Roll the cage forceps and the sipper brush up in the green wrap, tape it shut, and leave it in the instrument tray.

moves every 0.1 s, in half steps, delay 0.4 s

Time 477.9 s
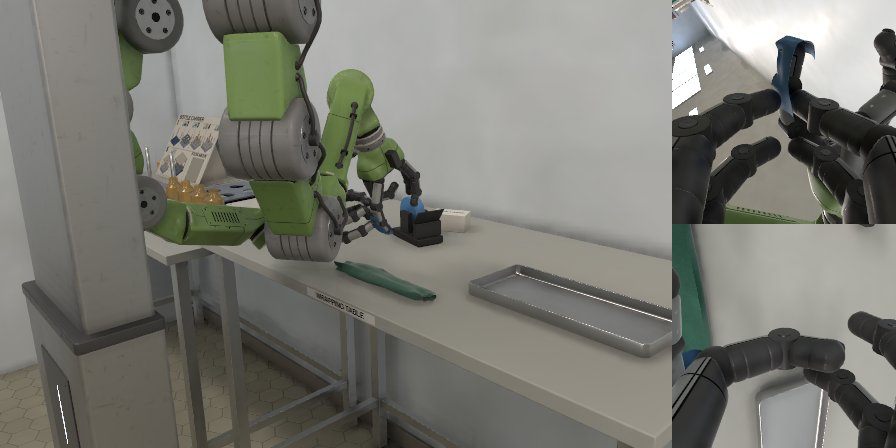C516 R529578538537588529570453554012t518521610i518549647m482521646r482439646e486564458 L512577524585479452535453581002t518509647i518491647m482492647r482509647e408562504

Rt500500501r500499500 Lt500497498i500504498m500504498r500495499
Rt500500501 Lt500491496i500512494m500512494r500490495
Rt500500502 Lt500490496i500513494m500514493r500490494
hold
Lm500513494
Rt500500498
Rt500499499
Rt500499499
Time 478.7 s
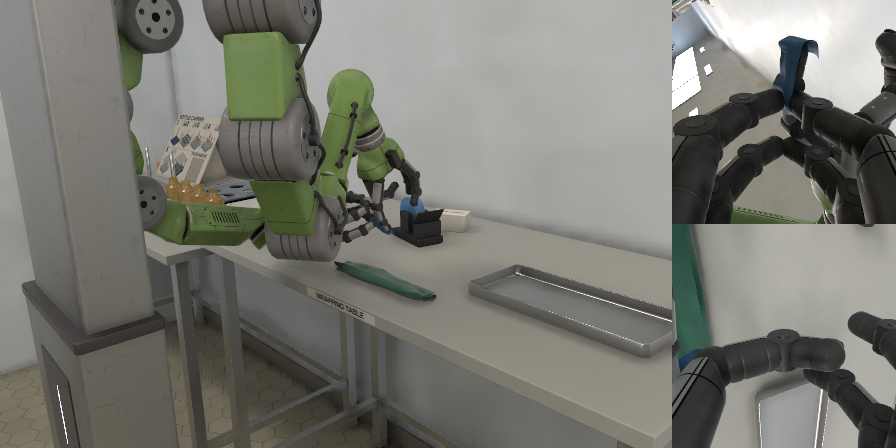C516 R529578538537588529570453554012t518521611i518549647m482521646r482440647e486564458 L512578524585479451535453581000t518507648i518493648m482494648r482506647e408562504

Rt500500498
L500498497501500498500
R501498498 L500500497506500492500
R501496498 L500502497510500485500
R504496498t500500501 L500502497512500481500
R504496498500502500500 L500504497515500481500
R504494498 L498504499517502478500
R502494497500502500500t500500501 L498504499520502478500
R504494498t500500501 L498504499521502476500
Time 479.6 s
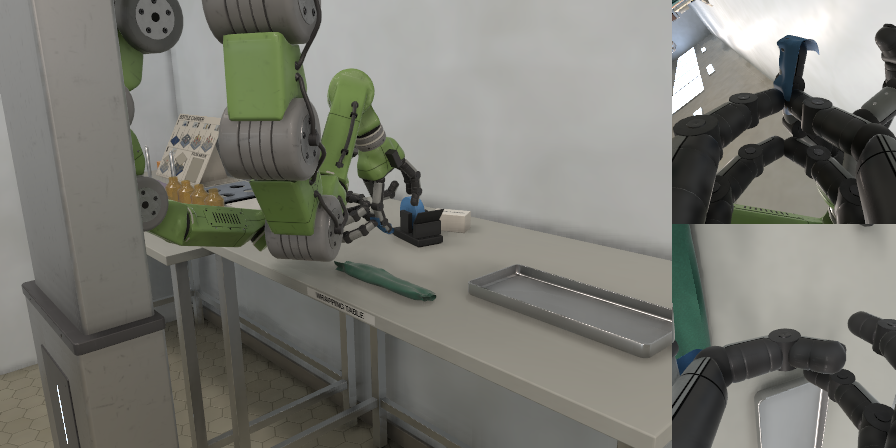C516 R529578538537588529570453554012t518521609i518549647m482521646r482440647e486564458 L512578524584476451532449580000t518507648i518493648m482495648r482506647e409563505

R504494498t500501502 L498504499521502476500t500490496r500489495
R503494500 L498504499521502476500
R503496500 L499504502523500477500
R504496498t500499499 L499506502524502476500
R504494498t500499499 L502506501524502476500
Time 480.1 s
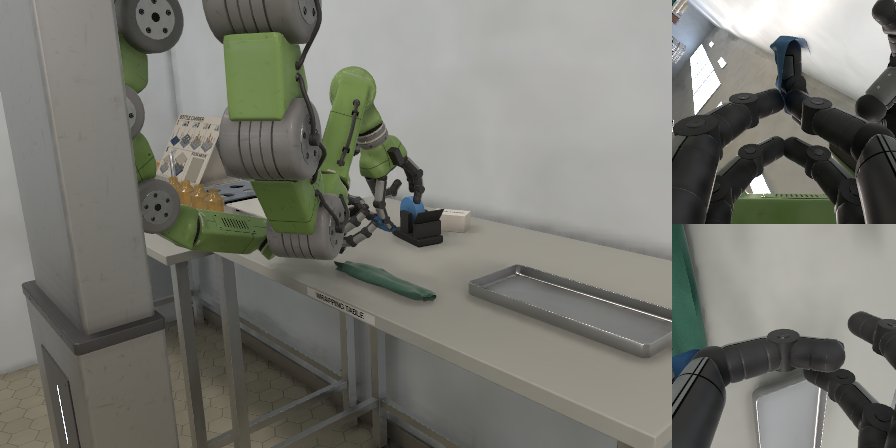C516 R530577538537588528571453553012t518521611i518549647m482521646r482440647e487564459 L512579524578469446522432570000t518507648i518493648m482495648r482506647e413565509

R504494501 L502506501521502476500
R498500499t500500499 L498498499500500500500i500514494m500514494r500488495
Rt500500498 L498498499
hold
hold
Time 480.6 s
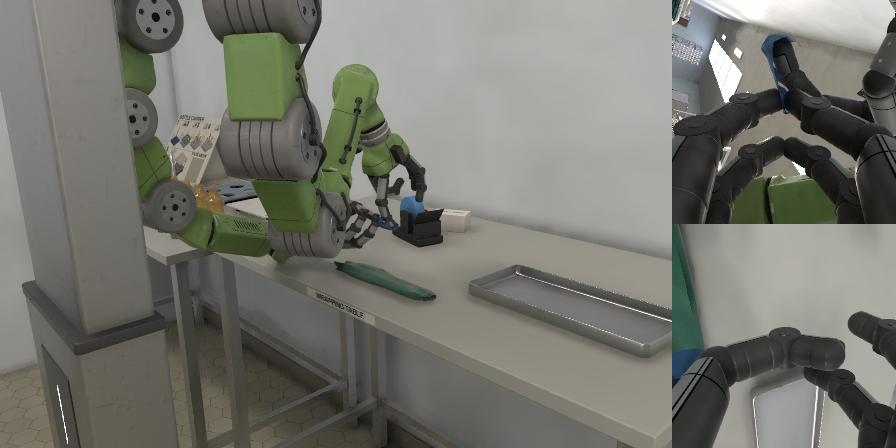C516 R531576538537588528571453553012t518521611i518549647m482521646r482439647e487563460 L512580524570464438507417555000t519506648i518493648m482495648r482506647e419566515

Lt500490495
Rt500500501 Lt500491496i500513494m500512494r500488495
R501496498 L501498498507500501500
R501494498t500500502 L501498498516498502500
R503492500 L501496498523496503500
Rt500500502 L500496497523496503500
R501494498t500501502 L500496497523498503500
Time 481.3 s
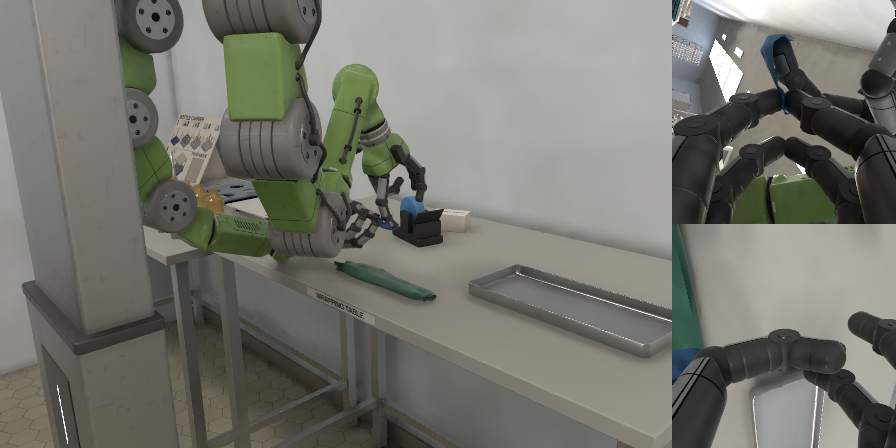C516 R531576538537588528571453553012t518521609i518549647m482521646r482439647e487564460 L511580524570464438507417555000t519506648i518493648m482495648r482507647e419566515

R501494498t500501500 L500498497522498505500
R503494500t500500499 L501496498523498503500
R503494500t500499499 L500496500523496503500
R503494500 L500496500525498497500
R501494498t500499499 L500498500526500490500
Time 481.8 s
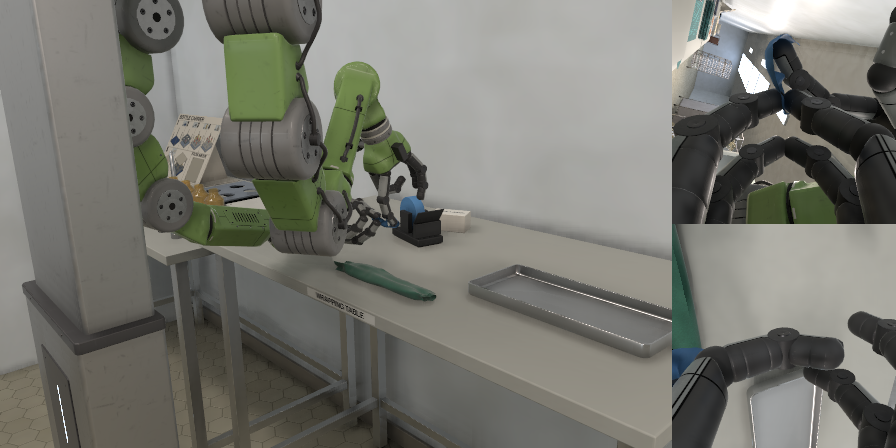C516 R532575538537588528571453553012t518522613i518549647m482521646r482439646e488563461 L512580524572479434508408539000t519506648i518493648m482495648r482507647e417565512

R500494500t500500498 L500500500527502485500
R502494501 L502500501525502484500
R502494501 L502500501526502483500
L502502501528502484500
R500494500499498502500t500500501 L502502501528502484500
